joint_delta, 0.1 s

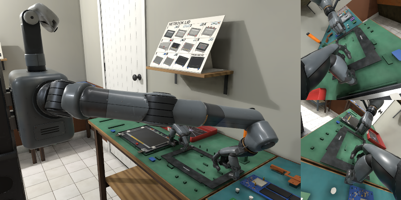R joints 67 64 -80 42 141 -85 -97, 575 -450 18, -9 4 -100, 14 99 2, 23, tips 17 19 107, 26 74 109, 6 44 75, -13 40 67. L joints 61 5 -51 65 70 -63 -22, 570 -193 17, -8 -3 -100, -17 98 -2, 24, tips 17 -19 107, 26 -74 109, 6 -44 74, -13 -40 67. Torso joints 590. Base. Camera -62 -906 502, 54 80 -25, 83 -56 -2

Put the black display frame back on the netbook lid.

R491470508456490489483501t500499500i499500500m500500500r500500500 L495492497482500511494501t500500501i500500500m500500500r500500500 B500500500
